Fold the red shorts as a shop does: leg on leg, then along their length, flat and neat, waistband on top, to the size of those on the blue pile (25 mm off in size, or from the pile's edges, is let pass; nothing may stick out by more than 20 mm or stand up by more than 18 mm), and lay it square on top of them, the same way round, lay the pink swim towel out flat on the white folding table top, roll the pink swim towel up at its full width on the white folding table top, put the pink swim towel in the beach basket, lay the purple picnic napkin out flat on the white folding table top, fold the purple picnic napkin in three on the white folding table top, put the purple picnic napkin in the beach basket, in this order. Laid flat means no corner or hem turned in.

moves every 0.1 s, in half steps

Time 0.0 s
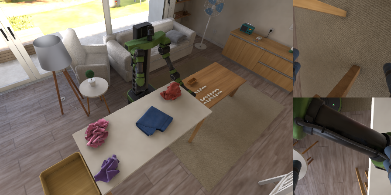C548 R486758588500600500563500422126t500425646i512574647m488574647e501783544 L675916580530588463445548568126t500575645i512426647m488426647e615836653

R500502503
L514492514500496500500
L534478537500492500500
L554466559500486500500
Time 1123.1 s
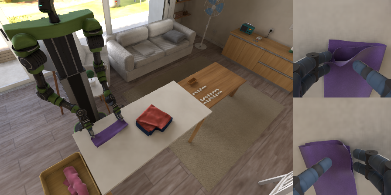C548 R396828424520594473445534576032t500475646i512524646m488524646e300749478 L454829472524594475565466432033t500525645i512476647m488475647e395747568

R504478492508500507500 L504474492508500507500
R507476489513500510500 L506474488513500510500m500501500
R509476488516500510500 L506472485513500513500
R509474488516500510500 L503472485514500514500
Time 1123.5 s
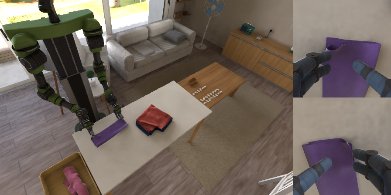C548 R397825424516596478444527578032t500475646i512524646m488524646e302749479 L455825471520596480567472431032t500525645i512476647m488476647e395747566

R509474488516500510500 L504472486514500514500
R509474488516500510500 L504472486516500513500
R507476489514500512500 L504472486513500513500
R504484492 L504480489509500508500
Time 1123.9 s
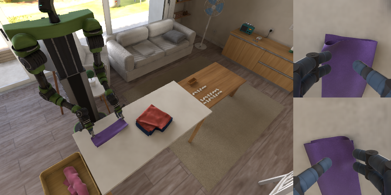C548 R398820422510599487442517580032t500475646i512524646m488524646e306750478 L455820469512599488569483429032t500525645i512476647m488476647e396749562

hold
L499496496
R499500498502500499500
hold
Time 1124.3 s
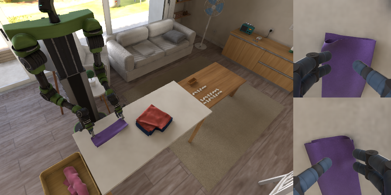C548 R398819422508599489442514580032t500475646i512524646m488524646e307750478 L456819469510599490569486429032t500525645i512476647m488476647e397749560

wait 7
R500500497
hold
hold
hold
hold
L506512501502502503500
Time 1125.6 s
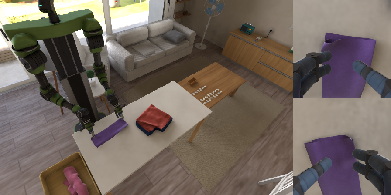C548 R398819422508599489442514580032t500475646i512524646m488524646e307750478 L455819469510599490569486429032t500525645i512476647m488476647e397749560

L511524504
L517534505505504503500
L517536505505502503500
L513526500
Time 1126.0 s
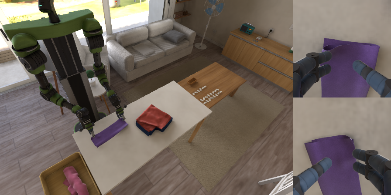C548 R398819422508599489442514580032t500475646i512524646m488524646e307750478 L458824470508599492568489428032t500525645i512476647m488476647e397750558

L507514499
hold
hold
hold
L495504497
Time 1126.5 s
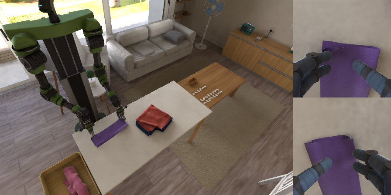C548 R398819422508599489442514580032t500475646i512524646m488524646e307750478 L459825470508599492568489428032t500525645i512476647m488476647e397750557

L492508493
L491512492
L490512490
L492516493
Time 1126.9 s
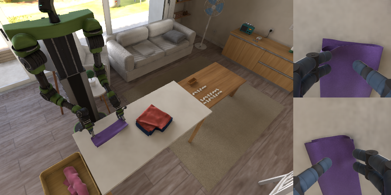C548 R398819422508599489442514580032t500475646i512524646m488524646e307750478 L457826469508599492568489428032t500525645i512476647m488476647e398750557

L495520497
L497522500
L500522500
L502518503
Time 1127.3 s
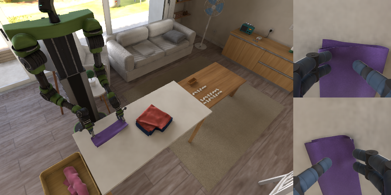C548 R398819422508599489442514580032t500475646i512524646m488524646e307750478 L457830469508599493568489428032t500525645i512476647m488476647e398750556

L505512503
L507508505
L507504505
hold
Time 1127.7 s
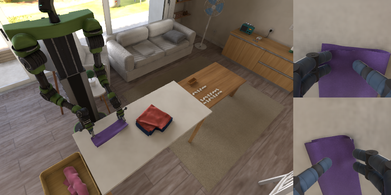C548 R398819422508599489442514580032t500475646i512524646m488524646e307750478 L458831470508599492568489428032t500525645i512476647m488476647e398750556

hold
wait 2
L498494497
L496486498
L496482498
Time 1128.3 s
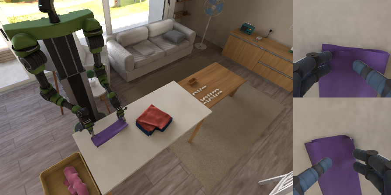C548 R398819422508599489442514580032t500475646i512524646m488524646e307750478 L458831470508599492568489428032t500525645i512476647m488476647e398750556

L495480497
L489478496502502503500
L483478495507502505500
L479478496509500508500
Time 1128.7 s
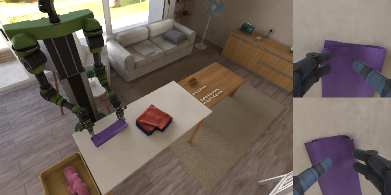C548 R398819422508599489442514580032t500475646i512524646m488524646e307750478 L457827470507600493568491427032t500525645i512476647m488476647e398750557

L478480497509500508500
L478480497509500508500
L478482497509500508500
L483488498
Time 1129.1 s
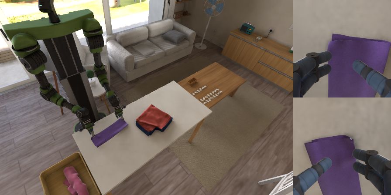C548 R398819422508599489442514580032t500475646i512524646m488524646e307750478 L453824470502600498568497427032t500525645i512476647m488476647e399750557

hold
L496498498
L498500497501500502500
hold
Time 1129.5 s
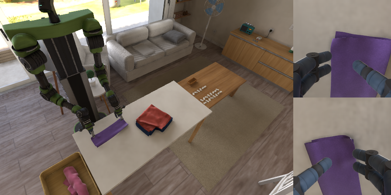C548 R398819422508599489442514580032t500475646i512524646m488524646e307750478 L452823470501600500568500427032t500525645i512476647m488476647e399750557

hold
hold
R500502497 L500500497
R503502495 L503500495 B498500500
R508502491 L510500490 B494499500
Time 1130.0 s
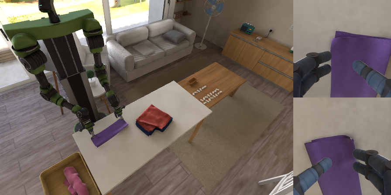C548 R398819422508599489442514580032t500475646i512524646m488524646e307750478 L452823470500600500568500427032t500525645i512476647m488476647e399750556

R512500486 L513500484 B491499500
R516498482 L516500482 B489499500
R520498477 L518500478 B488499500
R524500476 L524500476 B486498500
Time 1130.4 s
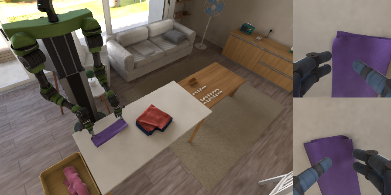C548 R398819422508599489442514580032t500475646i512524646m488524646e307751480 L451823470500600500568500427032t500525645i512476647m488476647e397751556

R527502473 L526500472 B485498500
R528500471 L526500472 B485498500
R526500472 L526498472 B485498500
R525500473 L526500475 B486498500
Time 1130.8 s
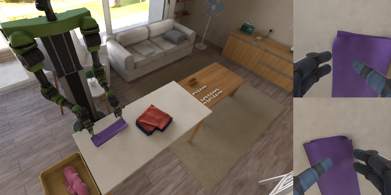C548 R398819422508599489442514580032t500475646i512524646m488524646e308752482 L451823470500600500568500427032t500525645i512476647m488476647e395751556

R523500477 L524498476 B487498500
R521500478 L519500480 B489499500
R516500482 L516500482 B491499500
R513500487 L513500487 B494499500
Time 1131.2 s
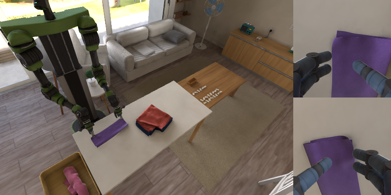C548 R398819422508599489442514580032t500475646i512524646m488524646e309752483 L451823470500600500568500427032t500525645i512476647m488476647e394752555

hold
hold
hold
hold
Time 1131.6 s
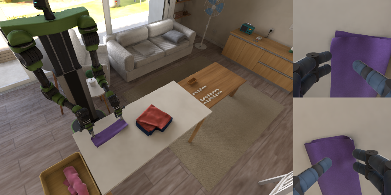C548 R398819422508599489442514580032t500475646i512524646m488524646e309752483 L452823470500600500568500427032t500525645i512476647m488476647e395752554

hold
R498498501
hold
hold
R500502503 L498500501
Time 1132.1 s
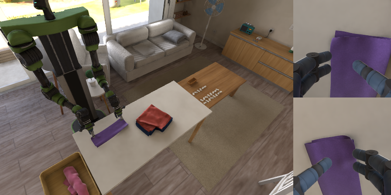C548 R398819422508599489442514580032t500475646i512524646m488524646e309752483 L452823470500600500568500427032t500525645i512476647m488476647e394752554

R503510508507498505500 L495506504501500502500
R507522515512496509500 L492514506502500503500
R512530521517494512500 L488522507504500505500
R513534523518494514500 L486524508505500506500
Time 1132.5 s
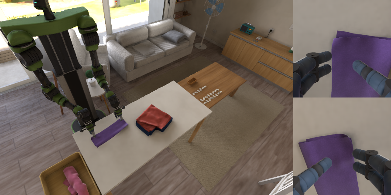C548 R399822423505600494440508580032t500475646i512524646m488524646e312752481 L451825470499600501568502427032t500525645i512476647m488476647e395752554

R514534524520494515500 L485526510505500506500
R513534523520494515500 L486524508507500505500
R511530517 L488524507
R505526509 L492522503
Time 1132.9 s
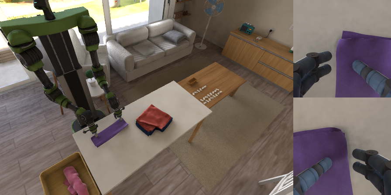C548 R401827427497600504438496578032t500475646i512524646m488524646e318751478 L449829471496600504568506427032t500525645i512476647m488476647e395752553

R501522504 L497520502
R498520501 L498518501
R500512500500500500500 L498512501
R500506500
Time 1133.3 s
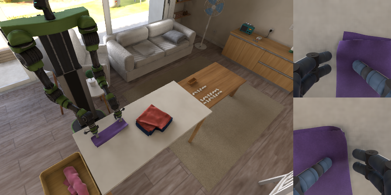C548 R402831427496600506438493578032t500475646i512524646m488524646e320751477 L449832472496600505568507427032t500525645i512476647m488476647e396752552

hold
R498500501
hold
L498500501
hold
R498498501
R498496504 L498500504
hold
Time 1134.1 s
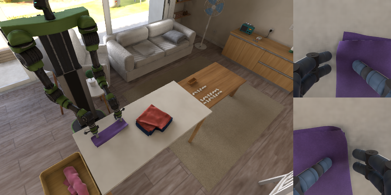C548 R402832428496600506438493578032t500475646i512524646m488524646e320751477 L449833472496600505568507427032t500525645i512476647m488476647e396752552

hold
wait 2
R496500501 L497502502
R492500503 L495502504
R485500507 L491504507t500500501
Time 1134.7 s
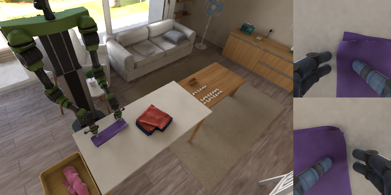C548 R402831428496600506438493578032t500475646i512524646m488524646e319751477 L449833472496600505568506427032t500525645i512476647m488476647e395752553

R480500510 L485504510
R477500513 L480504513
R476500514 L476504514501500502500
R477498513 L476504514t500499500
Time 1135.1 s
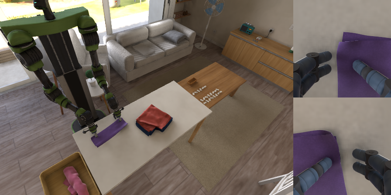C548 R399832430496600506438493578032t500475646i512524646m488524646e316752479 L447832473496600504568506427033t500526646i512476647m488476647e394752555

R477500513 L476504514
R476498511 L476504514
R476498511 L476504514
R474500513 L476502514
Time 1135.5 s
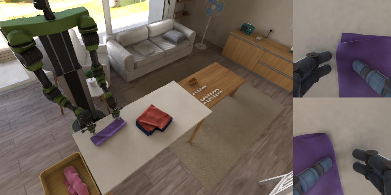C548 R395831431496600506438493578032t500475646i512524646m488524646e313752481 L443833475496600504568506427032t500525646i512476647m488476647e393752558

R476500514 L477502513t500499500
hold
L489504506
hold
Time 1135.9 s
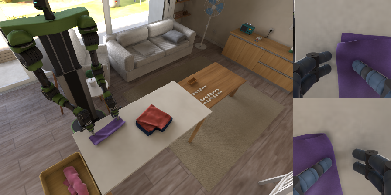C548 R392832433496600506438493578032t500475646i512524646m488524646e310752482 L441833476496600505568506427032t500525646i512476647m488476647e392751560

hold
R500486500
R503474498
R511470491498500497500
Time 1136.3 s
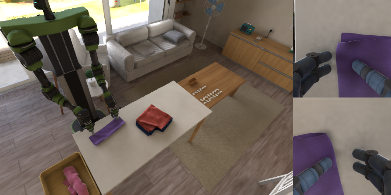C548 R392829433496600505438493578032t500475646i512524646m488524646e310752483 L441833476496600505568506427032t500525646i512476647m488476647e392751560

R517474486493500495500
R522478483489500493500 L497502502
R522480480488500491500
R522482480488500491500
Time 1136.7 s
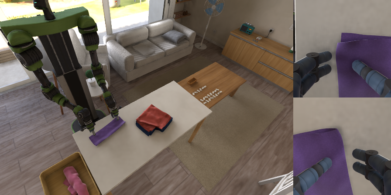C548 R396826430500600500438500578032t500475646i512524646m488524646e310752482 L441833476496600505568506427032t500525646i512476647m488476647e392751560

R522484480490500490500 Lt500500499
R514488486
hold
hold
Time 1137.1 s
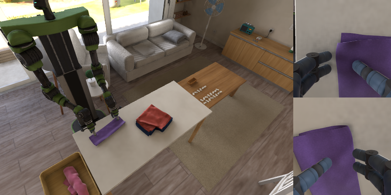C548 R399824427503600497438505578032t500475646i512524646m488524646e311752482 L441833477496600505568507427032t500525645i512476647m488476647e392751560

R500498500 Lt500500501
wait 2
R504504492504500505500 Lt500501501
R510510484509500508500
R515514478514500512500
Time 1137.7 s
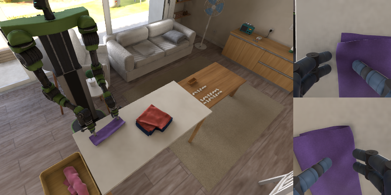C548 R399825426501600498438502578032t500475646i512524646m488524646e313752481 L440833477496600505568506427032t500525646i512476647m488476647e392751560

R517516476518500514500
R516516475518500514500
R517514476517500515500
R514514482
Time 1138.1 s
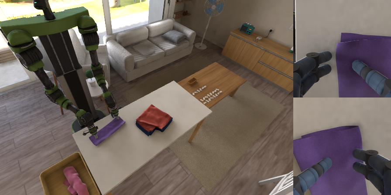C548 R402828423494599508438490578032t500475646i512524646m488524646e322751475 L441833477496600505568506427032t500525646i512476647m488476647e392751560

R509514488507500505500
R502516493
R503514495
R505510493
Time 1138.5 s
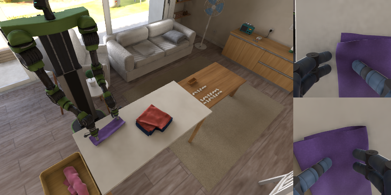C548 R403830421491599511438486577032t500475646i512524646m488524646e326750472 L441833477496600505568506427032t500525646i512476647m488476647e392751560

R511506491
R516502488
R517500486 Lt500502500
R516498488
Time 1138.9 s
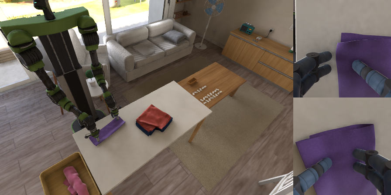C548 R405831419492599511438486577032t500475646i512524646m488524646e329749470 L441833477496600505568506427032t500525646i512476647m488476647e392751560

R516498488
R516498488
R513500487
R510498490
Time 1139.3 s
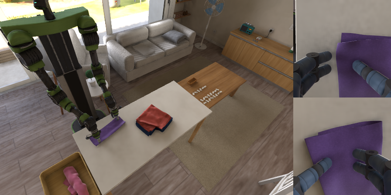C548 R408831417491599511438486577032t500475646i512524646m488524646e332748468 L440833477496600505568507427032t500525645i512476647m488476647e392751560

hold
hold
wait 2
R497492502 Lt500501501
R495486504499500498500
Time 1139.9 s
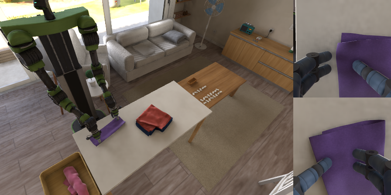C548 R409831416492599511438486577032t500475646i512524646m488524646e333748468 L440833477496600505568507427032t500525645i512476647m488476647e392751560

R494480505
R491478507496500498500
R484484515
R473492527495500497500
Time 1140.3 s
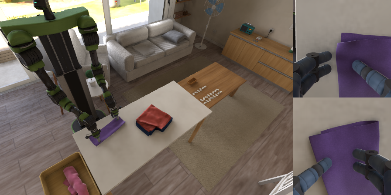C548 R408828417493599510438488578032t500475646i512524646m488524646e330749470 L441833477496600505568507427032t500525646i512476647m488476647e392751560

R466498537
R464498541496498495500
R464500541496500495500
R464502539495500497500
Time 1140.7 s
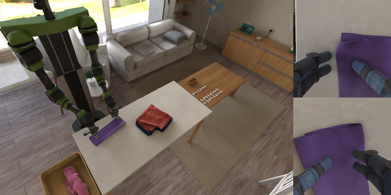C548 R403827423495600507437491577032t500475646i512524646m488524646e322751475 L440833477496600505568506427032t500525646i512476647m488476647e392751560

R472506529
R482512519
R490516510
R493518508
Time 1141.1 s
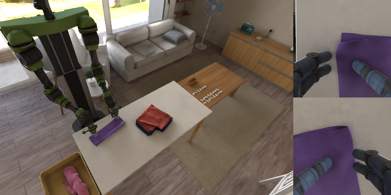C548 R399829427495600505438493578032t500475646i512524646m488524646e317751478 L440833477496600505568506427032t500525646i512476647m488476647e392751560

R494518505
R494516505 Lt500502500
R495512504
hold
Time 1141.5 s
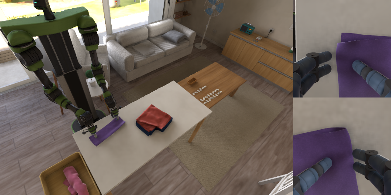C548 R398832428495600505438493578032t500475646i512524646m488524646e317752478 L440833477496600505568507427032t500525645i512476647m488476647e392751560

hold
hold
R494500505 L494502502
R487500510 L492502503
R481500512 L488502504t500501501
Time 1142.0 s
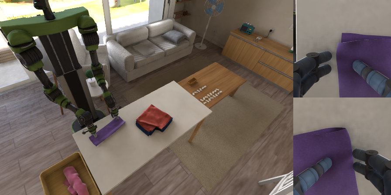C548 R398832428495600505438493578032t500475646i512524646m488524646e317752479 L440833477496600505568507427033t500526645i512476647m488476647e392751560

R478500515 L487502506
R477500516 L487502506
R478500515 L488502507
R478500515 L488502507t500499500
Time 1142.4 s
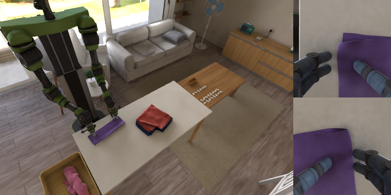C548 R395832430495600505438493578032t500475646i512524646m488524646e313752481 L439832477496600505568506427034t500527646i512476647m488476647e391751561

R480502516 L488502507
R480500516 L488500507
R481500515 L488500507t500498500
R483500511
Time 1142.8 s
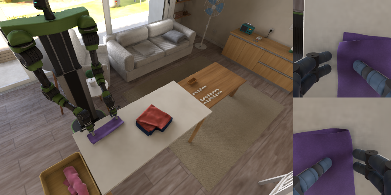C548 R392832433495600505438493578032t500475646i512524646m488524646e310752482 L437832478496600505568507427033t500526646i512476647m488476647e391751562

Rt500500499
hold
hold
hold
R491500507t500500501 L491500505
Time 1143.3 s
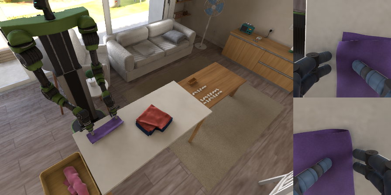C548 R390832433495600505438493578032t500475645i512524646m488524646e309752483 L437832478495600505568507427032t500525646i512476647m488476647e391751563

R481500512 L483500508
R474500518 L477500513
R469500519 L476500514500502500500
R469500519 L476500514
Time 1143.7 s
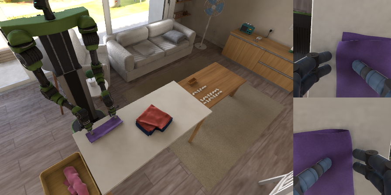C548 R387832435495600505438493578032t500475646i512524646m488524646e305752485 L434832480495600505568507427032t500525646i512476647m488476647e390751565

R468502520 L476500514
R469502519 L476500514
R468502520 L476500514t500500499
R468502520 L476500514500502500500
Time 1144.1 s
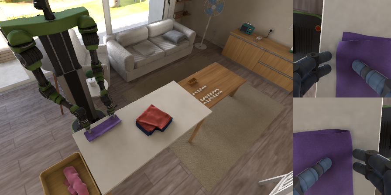C548 R383832438496600505438493578032t500475646i512524646m488524646e300751487 L430832482496600505567507426032t500525646i512476647m488476647e389750568

R468502520 L476500511
R468502520 L476500511
R468502520 L476500511t500500501
R468504520t500501499 L474500513
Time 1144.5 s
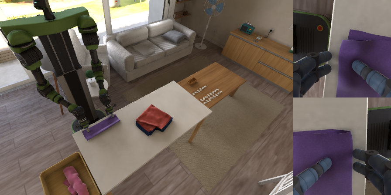C548 R378832441496600505437493578032t500475646i512524646m488524646e296750490 L426833484496600505567507426032t500525645i512476647m488476647e389749571

R468504520 L476500511500502500500
R468504520 L476500514
R469502519 L476500514
R468502520 L476500514
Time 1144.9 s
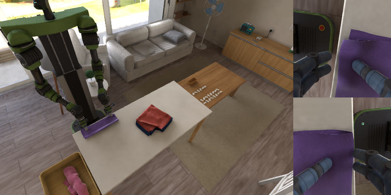C548 R373832445496600505438493578032t500475645i512524646m488524646e291749492 L423833486496600505566507425032t500525646i512476647m488476647e389749575

R469502519t500500501 L476500511
R468504520 L476500511500502500500t500500499
R471504518 L476500511
R477504516
